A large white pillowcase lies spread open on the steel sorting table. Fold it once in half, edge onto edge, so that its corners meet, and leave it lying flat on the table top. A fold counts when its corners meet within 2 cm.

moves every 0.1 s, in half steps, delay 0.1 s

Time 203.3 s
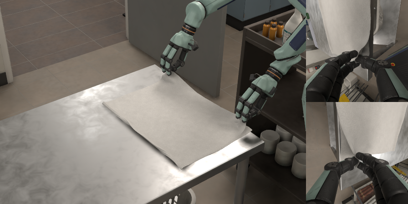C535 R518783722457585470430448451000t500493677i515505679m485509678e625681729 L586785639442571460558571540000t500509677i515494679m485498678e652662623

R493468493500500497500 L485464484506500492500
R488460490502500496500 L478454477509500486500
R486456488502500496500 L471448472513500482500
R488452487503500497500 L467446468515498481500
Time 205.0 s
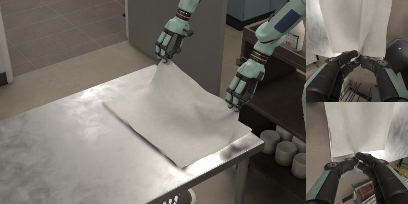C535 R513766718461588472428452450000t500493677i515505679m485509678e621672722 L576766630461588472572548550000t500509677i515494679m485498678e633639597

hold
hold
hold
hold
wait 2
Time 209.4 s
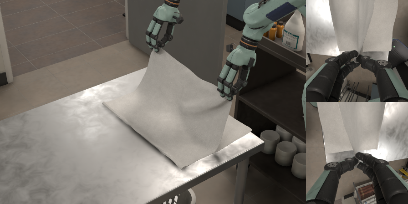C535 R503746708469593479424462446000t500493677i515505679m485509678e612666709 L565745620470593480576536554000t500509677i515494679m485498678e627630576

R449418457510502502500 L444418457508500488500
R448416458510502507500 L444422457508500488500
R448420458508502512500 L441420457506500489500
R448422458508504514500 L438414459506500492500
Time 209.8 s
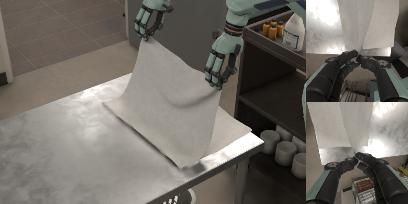C535 R491726698464593486425463445000t500493677i515505679m485509678e603664695 L551725609480597486580525555000t500509677i515494679m485498678e622626558

R448424456508504517500 L438412462505500493500
R447422451506502521500 L442414464503500494500
R445422453505502526500 L443414465
R448422456502502528500 L445414467
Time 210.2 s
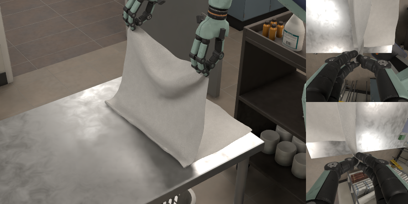C535 R479710689451587491430455445000t500493677i515505679m485509678e601662686 L539706602484598489581520556000t500509677i515494679m485498678e619627553

R455418466500502530500 L449412468
R460412472500502530500 L454410471
R468410478503502530500 L463408475
R472412479502502528500 L470410479
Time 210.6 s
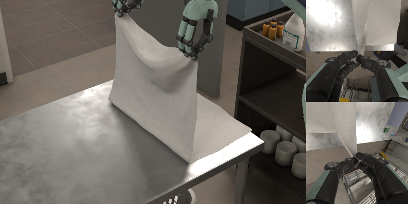C535 R470691682434575493440442445000t500493677i515505679m485509678e602658683 L529687595484598489581520556000t500509677i515494679m485498678e615629554

R475414482502502528500 L475412482
R474418481500500527500e516486499 L477418484
R471436478500500524500e509494497 L471436480
R467456476500502524500 L463458477499500501500
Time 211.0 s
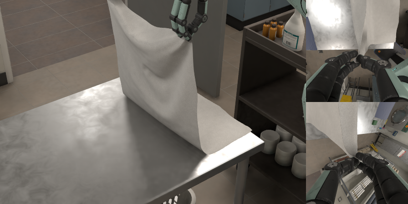C535 R465676679423563494450433445000t500493677i515505679m485509678e604655681 L525671592483598490580520556000t500509677i515494679m485498678e611631558

R463486469501502518500 L457490471
R462512467501500516500 L456516467
R459534467500500511500 L456536467
R457548469500500508500 L456546470
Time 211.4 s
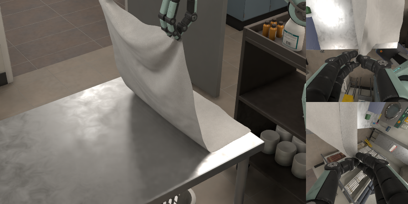C535 R456675672415553495458428445000t500493677i515505679m485509678e602656679 L515671585483598489580520556000t500509677i515494679m485498678e602637560

R459554473501500507500 L459552473
R464552476 L461552476500498500500
R474542481501500504500 L470542482
R479528486 L479530486500500500500
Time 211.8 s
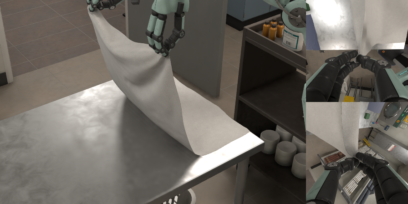C535 R449685667414550495461427444000t500493677i515505679m485509678e597661676 L507681580484598489580520556000t500509677i515494679m485498678e598639558

R490514493 L489516491
R499502499499500501500
hold
hold
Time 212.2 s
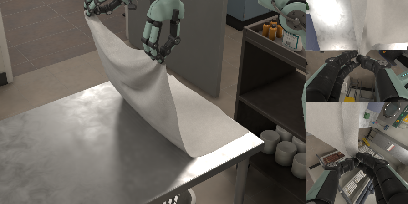C535 R447688665413549495462426445000t500493677i515505679m485509678e595663675 L505684578484598489580520556000t500509677i515494679m485498678e597640557

hold
hold
hold
hold
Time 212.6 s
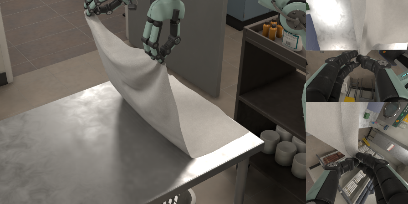C535 R447688666413549495462426445000t500493677i515505679m485509678e595663675 L505684579484598489580520556000t500509677i515494679m485498678e597640557

hold
hold
hold
hold
hold
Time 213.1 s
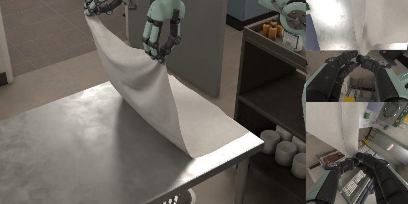C535 R447688666413549495462426445000t500493677i515505679m485509678e595663675 L505684579484598489580520556000t500509677i515494679m485498678e597640557

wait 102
R500506497 L497508494
R502514496499500499500 L496520490499500501500
R500526492499500496500 L494536484497500503500
R499536490497500494500 L492544483
R496540490497498494500 L491550481498500504500
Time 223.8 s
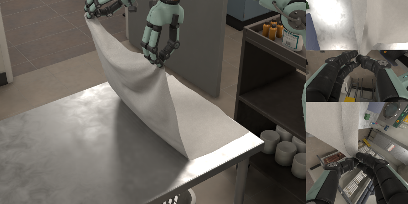C535 R447692664414551495460426445000t500493677i515505679m485509678e595664675 L504690576483598487580522556000t500509677i515494679m485498678e598639555

R496538493497498494500 L489552483498500504500
R499532496499498496500 L491548487497502503500
R501528499499500496500 L492544488
R503526500499500493500 L493542493500500503500
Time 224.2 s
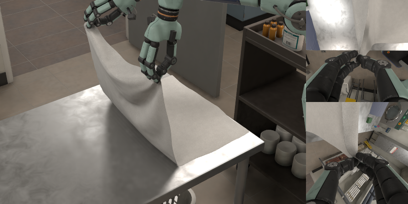C535 R446699663416554493458427446000t500493677i515505679m485509678e593667675 L501700573481597486580524555000t500509677i515494679m485498678e598638552

R504524502499500493500 L497542497
R511518509499498490500 L507538505
R518514516500498489500 L519532512500500500500
R525510521501500486500 L532526520
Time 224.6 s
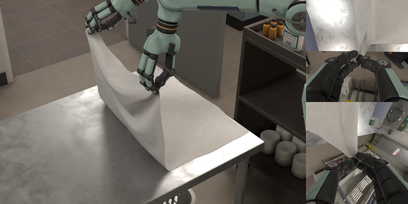C535 R447704663419558492454429446000t500493677i515505679m485509678e592668676 L501708572480597486579525556000t500509677i515494679m485498678e599638551

R529508522499500484500 L540522526
R536506527498498483500 L547516533
R540508528499498482500 L552514539
R543512534499498479500 L556516540
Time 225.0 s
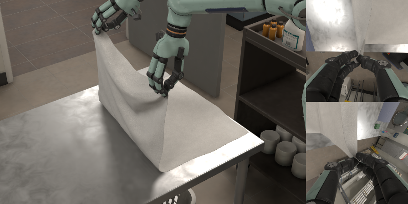C535 R455706669427567491447435446000t500493677i515505679m485509678e595666679 L510714579480597486579525556000t500509677i515494679m485498678e605633551

R543516534499498479500 L557518538
R548522537498498477500 L559524538
R554528540500500476500 L562528541
R555534542498500474500 L563532542
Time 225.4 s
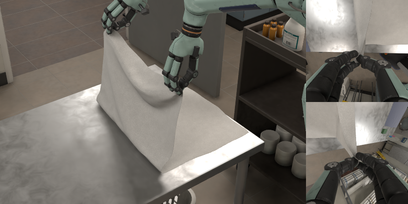C535 R463710675436576490439442446000t500493677i515505679m485509678e596666682 L521717586480597486579525556000t500509677i515494679m485498678e610631551

R552540539500498473500 L563532542
R548546540500498473500 L559534538
R547544539498498474500 L554534535
R541536533498498477500 L546528529
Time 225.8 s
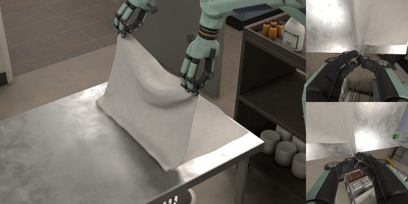C535 R476720685453588488429455446000t500493677i515505679m485509678e597667686 L536725595480597486579525556000t500508676i515494679m485499677e616628553

R532528525501498483500 L535520523
R517516512502500490500 L519510512
hold
R501500499
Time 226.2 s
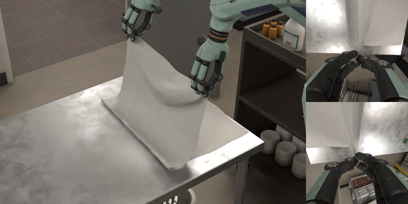C535 R482724690462592488426462445000t500493677i515505679m485509678e596669687 L542729599480597485579525556000t500508676i515494679m485499677e617628555

hold
hold
L500500500
hold
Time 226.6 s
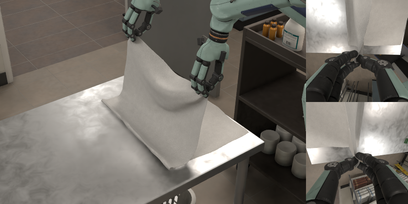C535 R482725689462592488425462445000t500493677i515505679m485509678e596669687 L542729599480597486579525556000t500508676i515494679m485499677e617628554

hold
hold
hold
hold
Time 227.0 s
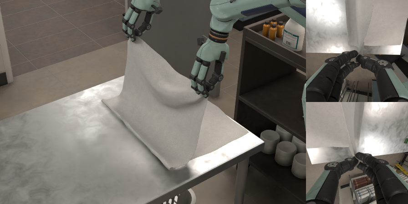C535 R482725689462592488425462445000t500493677i515505679m485509678e596669687 L542729599480597486579525556000t500508676i515494679m485499677e617628554

hold
hold
hold
hold
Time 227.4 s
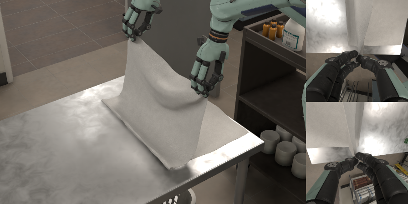C535 R482725689462592488425462445000t500493677i515505679m485509678e596669687 L542729599480597486579525556000t500508676i515494679m485499677e617628554

hold
hold
hold
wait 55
R488488492500500506500 L490492498
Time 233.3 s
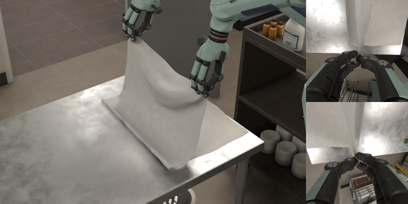C535 R482725689462592488425462445000t500493677i515505679m485509678e596669687 L542729599480597486579525556000t500508676i515494679m485499677e617628554

R474476486499500514500 L479484498
R460462477499502523500 L466474493
R450454473500502527500 L458468490
R446448468500502530500 L455466490
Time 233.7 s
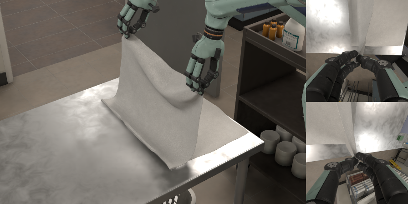C535 R474717685450586489431452446000t500493677i515505679m485509678e596667686 L536724598480597486579524556000t500508676i515494679m485499677e615629555

R443450465502502531500 L454468488
R443456462502502531500 L458472487
R446462460500502530500 L464474484
R448470458499502528500e497502494 L467476482
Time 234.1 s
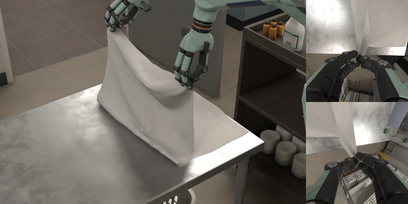C535 R461708678433574490441439446000t500493677i515505679m485509678e597665683 L527718595480597486580524556000t500508676i515494679m485499677e611631555

R446476457500502527500 L467478482
R449488460502502526500 L469480485
R452496463500502524500 L475484485
R457506466501502521500 L481488488
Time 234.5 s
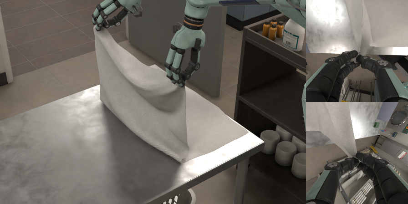C535 R452704670422562491451431446000t500493677i515505679m485509678e595667680 L521714592480597486579524556000t500508676i515494679m485499677e609632555

R463512469501502518500 L482490492
R471520475501500513500 L485494492
R481522485500500508500 L490496493
R496522498500500500500 L500500497
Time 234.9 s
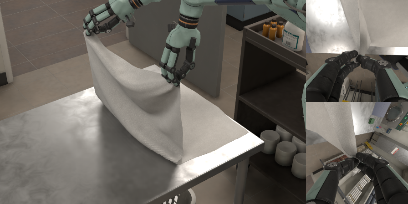C535 R444707664416554492458427446000t500493677i515505679m485509678e592670677 L517712590480597486579524556000t500508676i515494679m485499677e607633556

R510522510500500492500 L508504503
R523516525499500484500 L514508506
R534512534498498480500 L518510511
R547506541500498476500 L524512514
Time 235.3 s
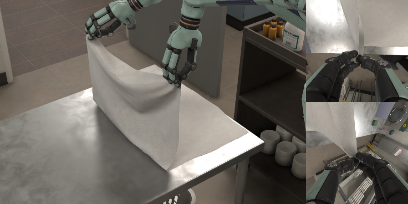C535 R448712668421561492452430447000t500493677i515505679m485509678e592671679 L519714591480597486579525555000t500508676i515494679m485499677e608632555

R555508542500498473500 L530516518
R559514543498498472500 L535520520
R562522546498496472500 L539526524
R563532551498498472500 L540530526
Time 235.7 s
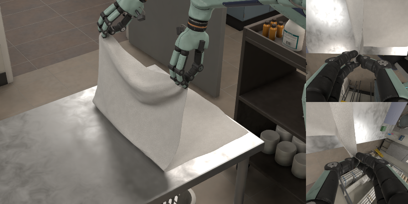C535 R461715678434575490440440446000t500493677i515505679m485509678e595669684 L526718595480597486579525556000t500508676i515494679m485499677e611631556

R565538549498498472500 L541532527
R560542548498498472500 L543532526
R555546545498498472500 L543532526
R547542536500498476500 L536526521
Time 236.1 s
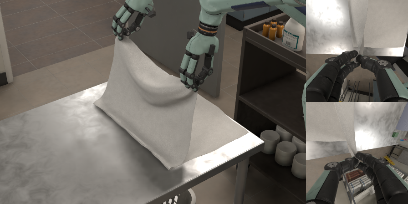C535 R474724688450586488431452446000t500493677i515505679m485509678e597669689 L535725601480597486579525556000t500508676i515494679m485499677e614629557

R537532525501498483500 L526518514
R522516512 L515510508
R508504503500500494500
hold
